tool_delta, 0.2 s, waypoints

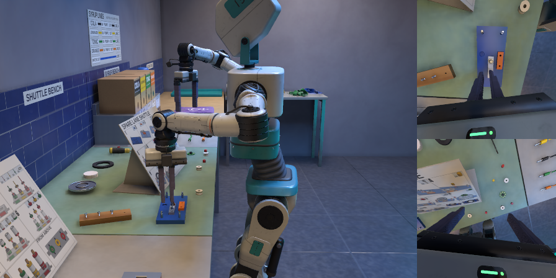R -102 307 1837, 0 100 0, 51 0 86, 128. L -137 503 1218, 0 100 0, 98 0 18, 17. Base. Camera 565, 0 24 97, 100 1 0

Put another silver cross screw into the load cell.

R500500500 L501461497500500499500 B500500500
